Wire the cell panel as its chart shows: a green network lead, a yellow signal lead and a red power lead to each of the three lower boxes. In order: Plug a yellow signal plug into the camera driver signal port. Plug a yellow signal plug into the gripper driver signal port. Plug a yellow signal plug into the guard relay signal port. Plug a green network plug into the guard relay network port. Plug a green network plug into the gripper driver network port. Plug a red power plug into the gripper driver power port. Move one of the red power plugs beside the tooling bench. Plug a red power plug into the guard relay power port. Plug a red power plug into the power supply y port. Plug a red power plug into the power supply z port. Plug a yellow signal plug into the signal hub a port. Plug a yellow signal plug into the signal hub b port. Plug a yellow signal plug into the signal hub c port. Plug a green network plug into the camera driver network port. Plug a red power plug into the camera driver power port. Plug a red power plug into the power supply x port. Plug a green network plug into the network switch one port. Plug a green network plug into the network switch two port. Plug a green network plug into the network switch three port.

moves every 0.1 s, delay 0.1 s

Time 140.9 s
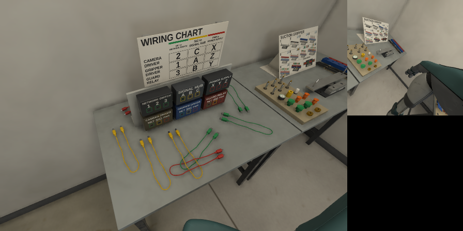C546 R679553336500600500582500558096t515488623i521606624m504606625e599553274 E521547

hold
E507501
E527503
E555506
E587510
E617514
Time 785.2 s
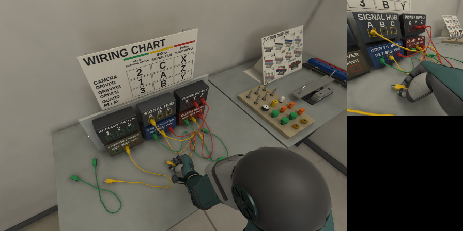C548 R501672328433568529540500591000t516536624i516557625m507544566e534553265 E553549

Rt505535481m500500498
hold
hold
hold
R500495500
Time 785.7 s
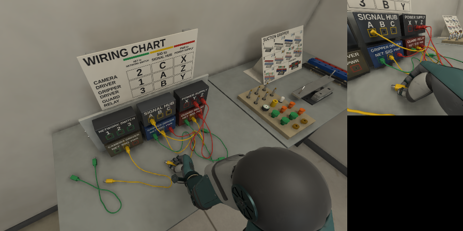C548 R501672328433568529540500591000t516537624i516557625m507545564e534553265 E553549

R501490500
R503484500500501501500
R505479501499502502500
R506475503496504503500
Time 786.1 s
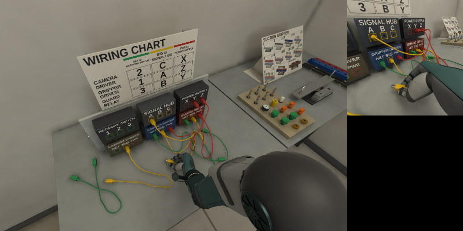C548 R502667328433568530541501591000t516537624i516557625m507545564e536550262 E553549

R507472504493506505500
R509472504492509507500
R511472503491510507500
R510472503490510508500
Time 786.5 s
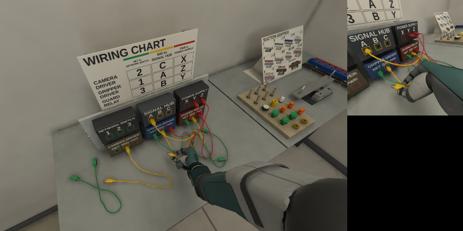C548 R505656330430565531550513586000t516537624i516557625m507545564e541543251 E553549

R507471504491510508500
R505471506492510509500
R504471509492510509500
R502471510492511509500
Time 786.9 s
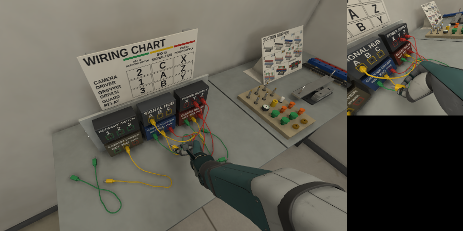C548 R507644332427560533559530575000t516537624i516557625m507545564e546537240 E553549

R500472512492511509500
R497478514491511509500
R495484515490511509500
R492492516489511508500
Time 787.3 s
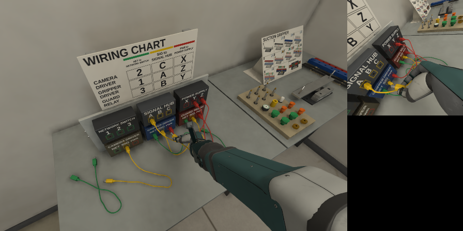C548 R507633337425555538565547560000t516537624i516557625m507545564e547535234 E553549

R490497518488510507500
R489500520487510505500
R488501521487509504500
R487502523489508503500
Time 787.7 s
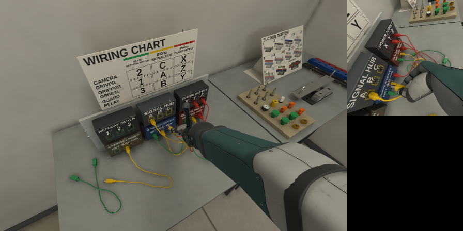C548 R503632345426555539567562540000t516537624i516557625m507545564e545537239 E553549

R486502526492506502500
R486503524496504502500
R487505520
R490505514
